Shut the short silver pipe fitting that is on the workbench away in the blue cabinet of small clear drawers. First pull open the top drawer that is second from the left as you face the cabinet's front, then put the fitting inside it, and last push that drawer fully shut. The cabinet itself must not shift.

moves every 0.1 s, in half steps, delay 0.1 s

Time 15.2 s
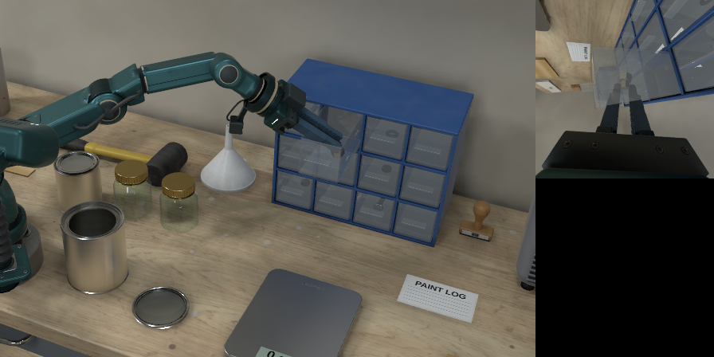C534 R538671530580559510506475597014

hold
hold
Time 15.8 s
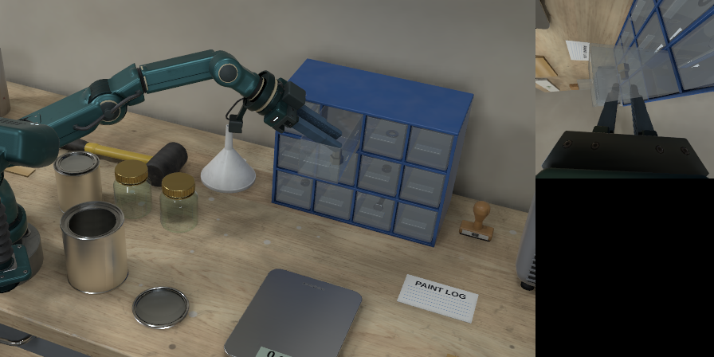C534 R537669530580558513502476597019

R481450498496474491500
R481448496493472489500
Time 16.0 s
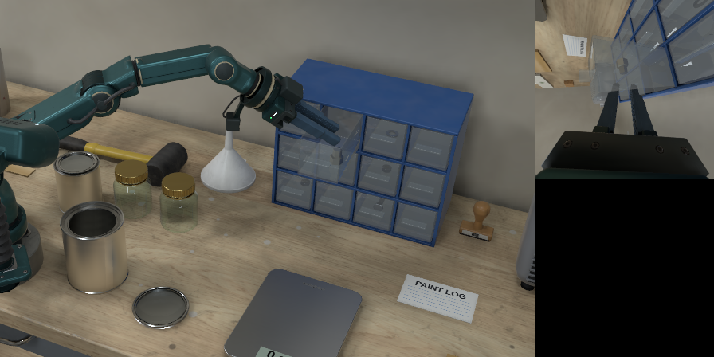C534 R535665530581556518495477597019

R477454481493472487500
R474464459489472486500
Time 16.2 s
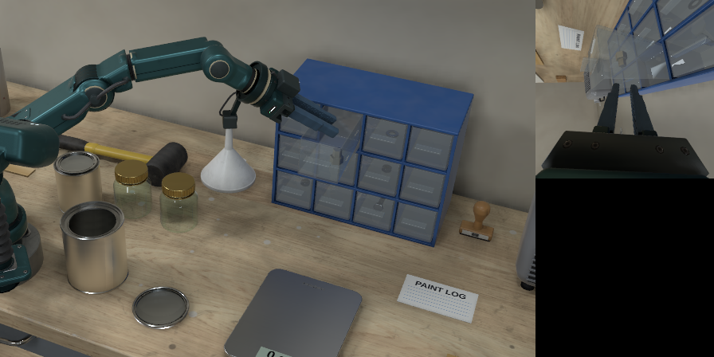C534 R534662530581555522488478597019

R472478431486476485500
R470492406483478481500
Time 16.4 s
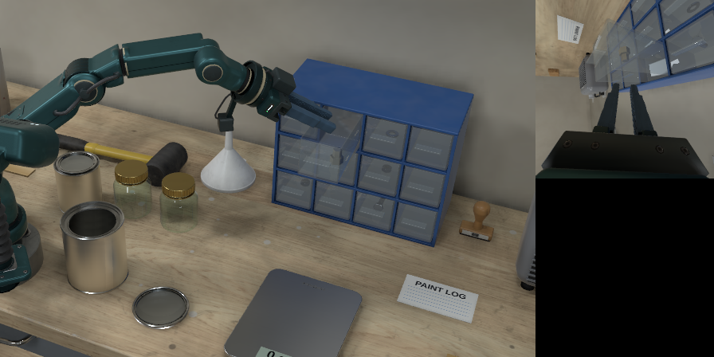C534 R532659526581552527480482596019

R473512402483482479500
R478534415481484480500
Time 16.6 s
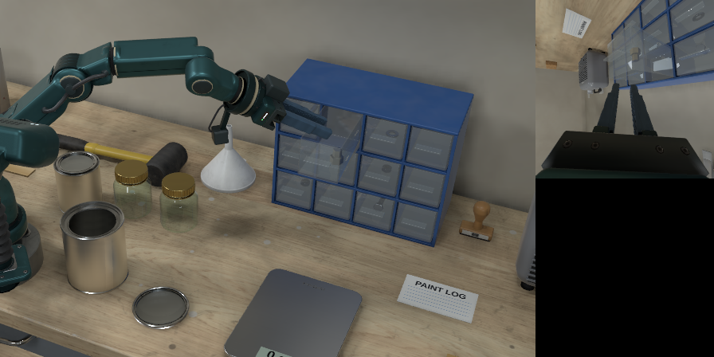C534 R530658519582549529473487596019

R486548442482486484500
R493550469485488487500
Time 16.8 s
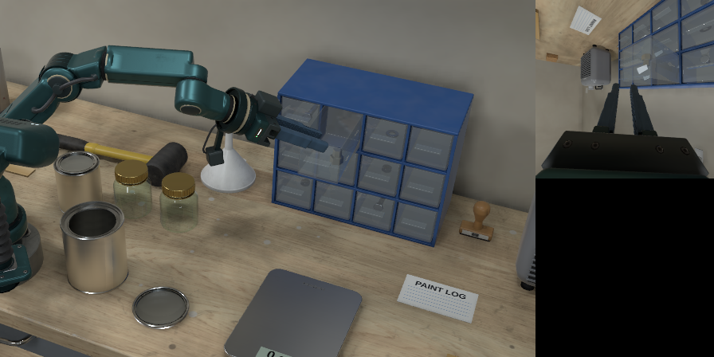C534 R528662511584545531468495595019

R497540488
hold
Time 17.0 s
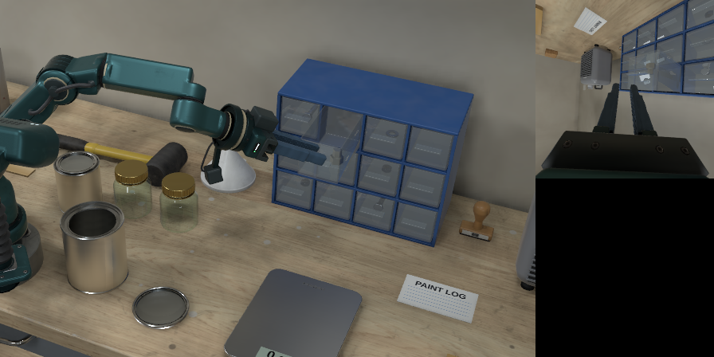C534 R528665510584544532465498594019

R500512500498498499500
hold
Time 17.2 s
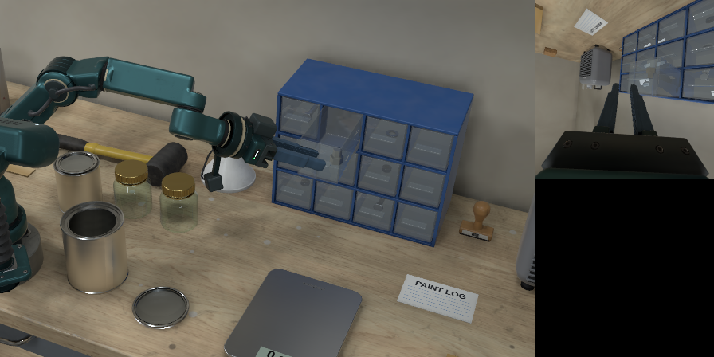C534 R528667510584544532465500594019

hold
hold
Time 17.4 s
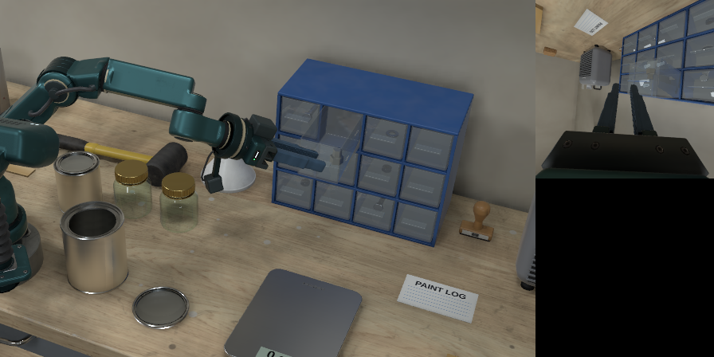C534 R528667510584544532464500593019

R506500517
R515500538
R525500564
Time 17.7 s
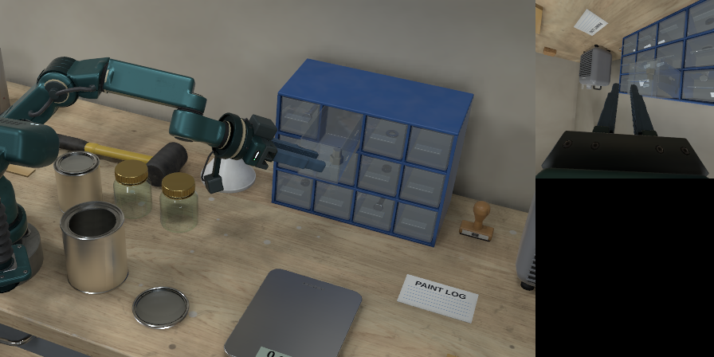C534 R528667511584544532464500593019

R533500583
R539498596
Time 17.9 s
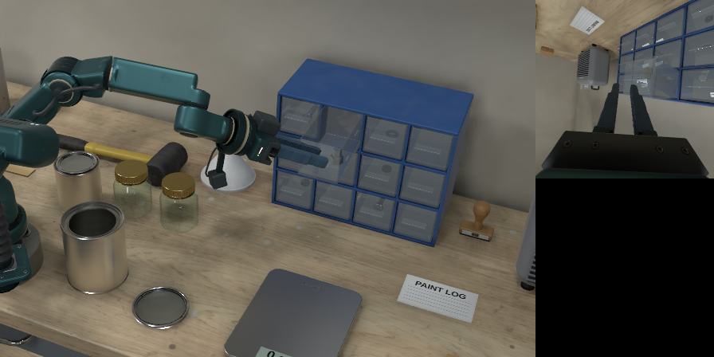C534 R529668514584544532464500593019

R540498602
R537498596
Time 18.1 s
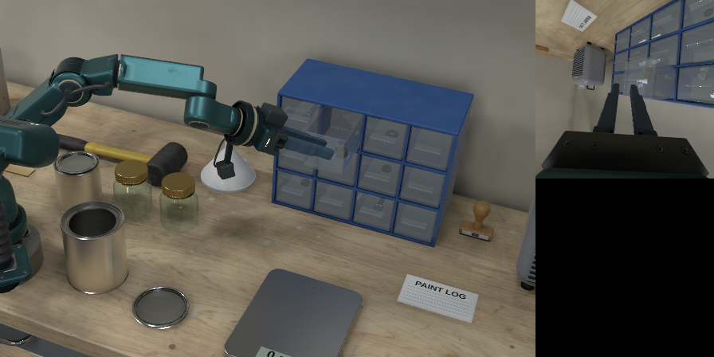C534 R533668523584544532464500593019

R532498587
R526498570
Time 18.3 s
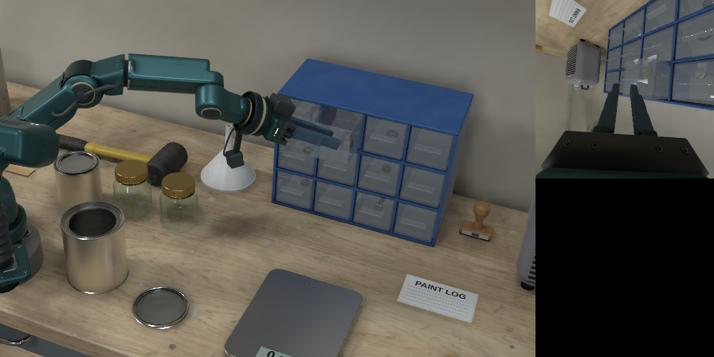C534 R536668531584544532464500593019

R520498551
R514498534
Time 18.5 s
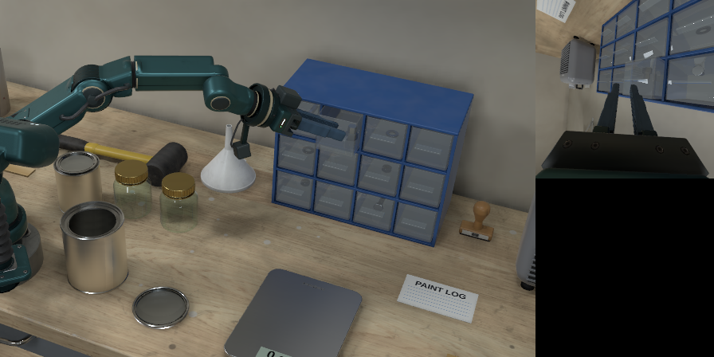C534 R538667537584544532464500593019

R509500522
R506500515
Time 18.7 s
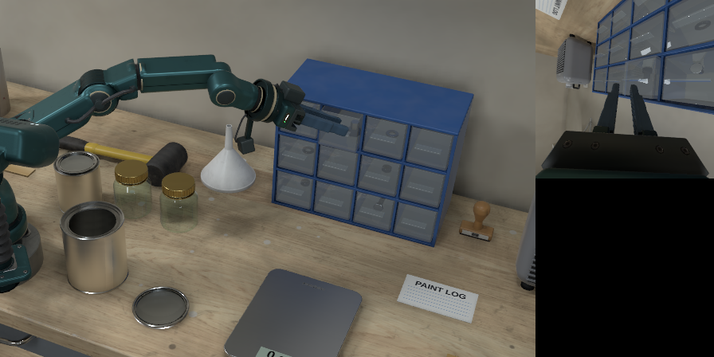C534 R539667539584544532464500593019

R505500511
R504500507
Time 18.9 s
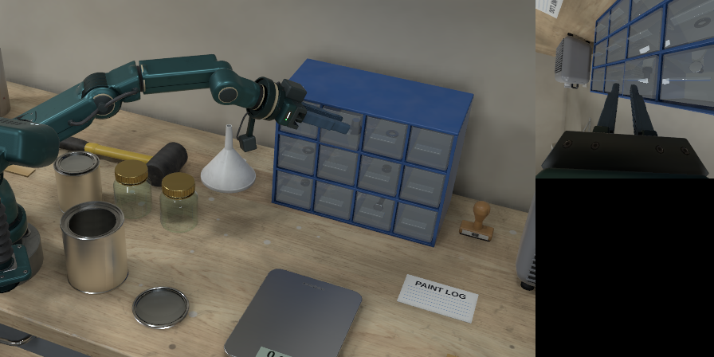C534 R540667541584544532464500593019

R504500507
R501500506
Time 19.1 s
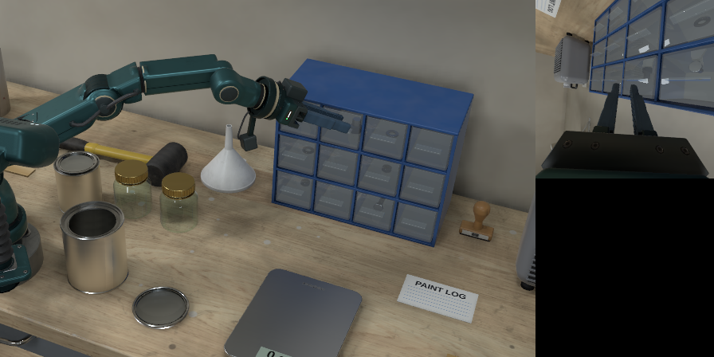C534 R540667541584544532464500593019

R501500506
hold
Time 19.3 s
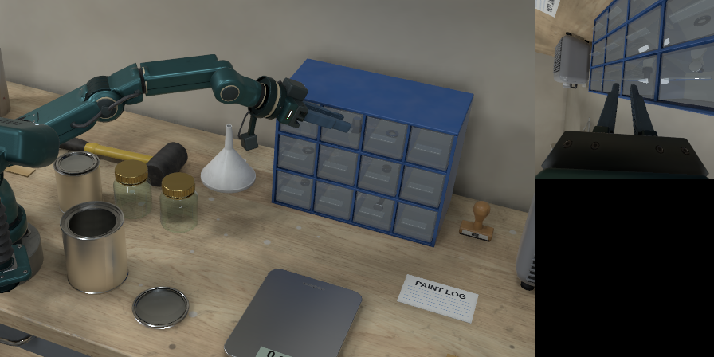C534 R540667542584544532464500593019

R501500504
hold
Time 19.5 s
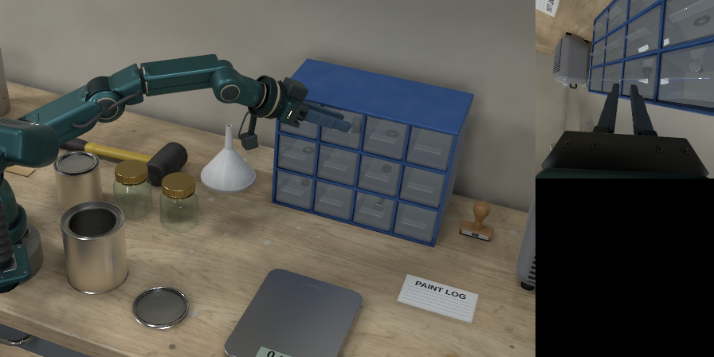C534 R540667542584544532464500593019

hold
R490494492
R477490479500498500516
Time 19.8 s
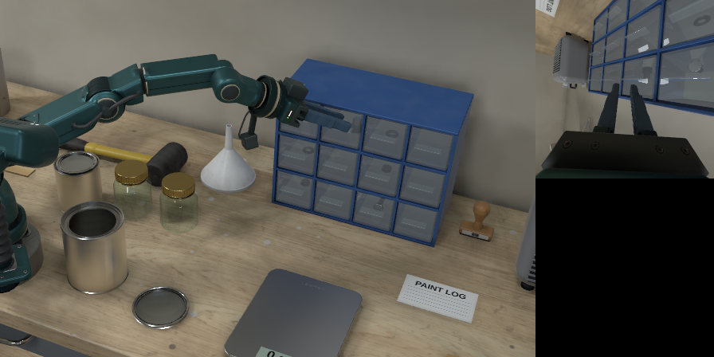C534 R540667542584544532464500593019

R460484460
R447480447500500500540
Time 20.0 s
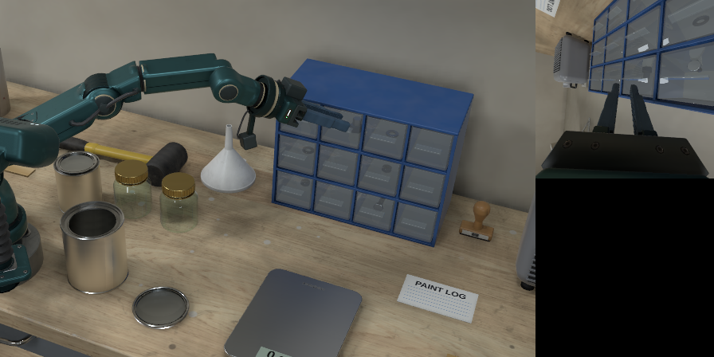C534 R538666540584544533464500593019

R441478440500500500540
R442480444500500500540
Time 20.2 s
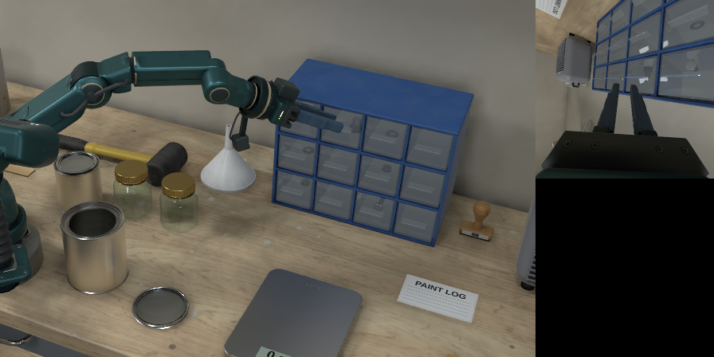C534 R535665537584544533464500593019

R452484452500500500540
R463488463500500502524
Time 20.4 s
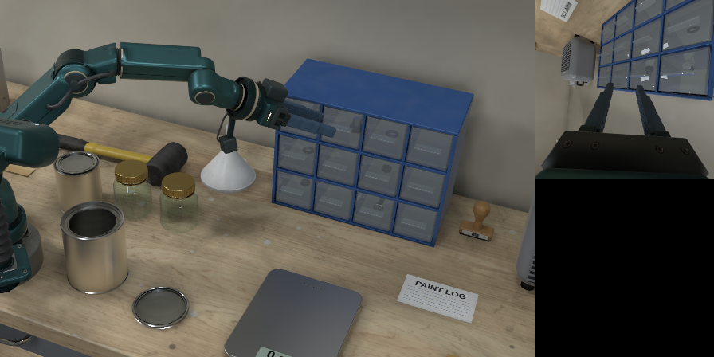C534 R530663531584543533464500593059

hold
R489496490
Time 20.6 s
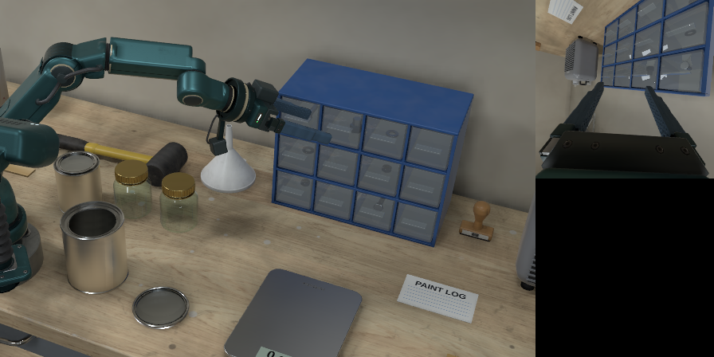C534 R527662528584543533464500593080

hold
hold
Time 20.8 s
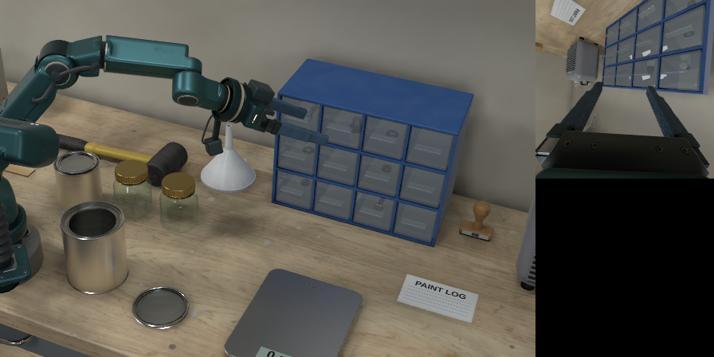C534 R526662528584544533464500593080

hold
hold
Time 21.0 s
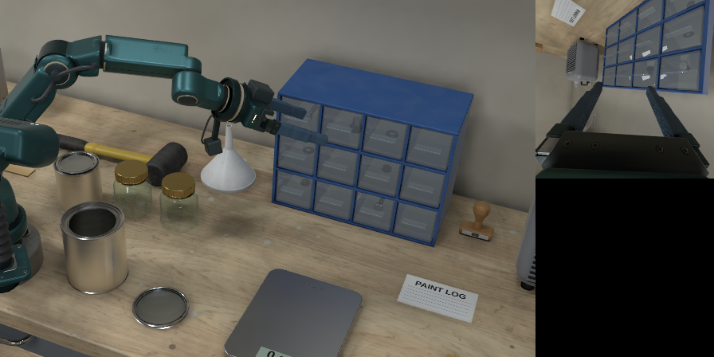C534 R526662528584544533464500593080

R500500500
hold
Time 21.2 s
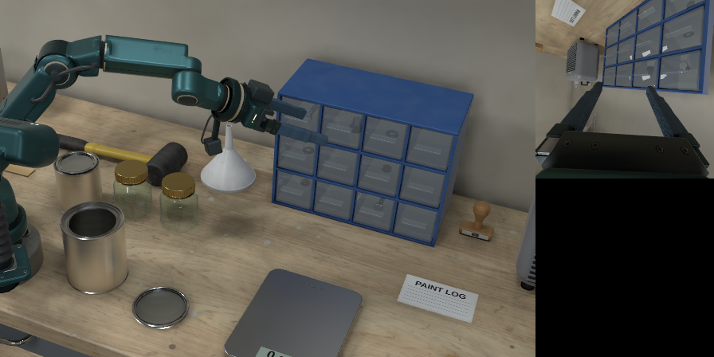C534 R526662528584544533464500593080

hold
hold
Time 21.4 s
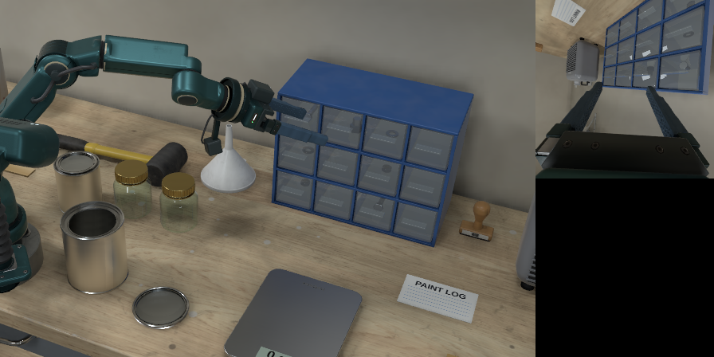C534 R526662528584544533464500593080

hold
hold
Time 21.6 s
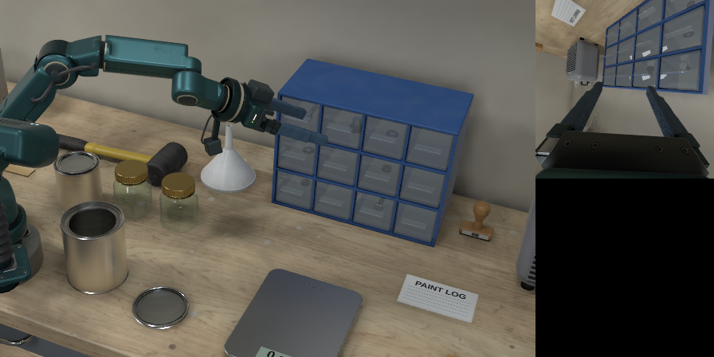C534 R526662528584544533464500593080

done
